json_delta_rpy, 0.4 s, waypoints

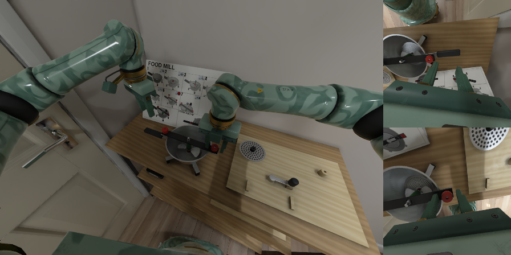R 420 -33 123, 0 0 -100, -27 -96 0, 42. L 491 224 199, 1 -2 -100, 57 82 -1, 42. Base. Camera 153 11 493, 68 10 -73, 14 -99 0

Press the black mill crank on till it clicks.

{"right": {"position": {"x": -0.4, "y": -5.5, "z": 22.5}, "rotation": {"roll": -0.1, "pitch": 0.1, "yaw": 20.3}}, "left": {"position": {"x": 20.5, "y": 80.9, "z": 38.6}, "rotation": {"roll": 0.6, "pitch": 0.2, "yaw": 2.6}}, "base": {"forward": 0.3, "left": 0.2, "turn_left": 0.0}}
